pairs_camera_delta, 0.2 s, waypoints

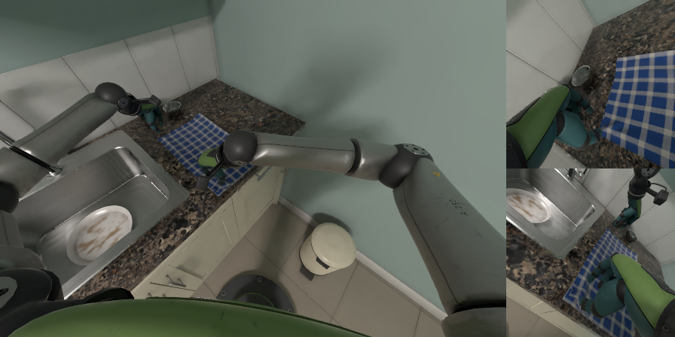R -120 30 556, -1 59 81, -81 -48 34, 18, tips 15 24 124, 15 70 125, 7 44 74, -10 40 66, -22 39 60. L -375 -168 710, 0 58 81, 2 81 -58, 18, tips 15 -24 124, 15 -70 126, 6 -44 74, -10 -40 66, -21 -39 60. Camera 533, 0 -60 -80

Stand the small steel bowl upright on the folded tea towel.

R: position x=+0 y=-8 z=-10 rotation rx=+0.0 ry=+0.0 rz=-0.1 grip=+1 thumb thumb_x=+0 thumb_y=+0 thumb_z=+0 index index_x=+0 index_y=+0 index_z=+0 middle middle_x=+0 middle_y=+0 middle_z=+0 ring ring_x=+0 ring_y=+0 ring_z=+0 little little_x=+1 little_y=+0 little_z=-1 | L: position x=+0 y=-7 z=-10 rotation rx=-0.3 ry=+0.0 rz=+0.0 grip=-1 thumb thumb_x=+0 thumb_y=+0 thumb_z=+0 index index_x=+0 index_y=+0 index_z=+0 middle middle_x=+0 middle_y=+0 middle_z=+0 ring ring_x=+0 ring_y=+0 ring_z=+1 little little_x=+0 little_y=+1 little_z=+0
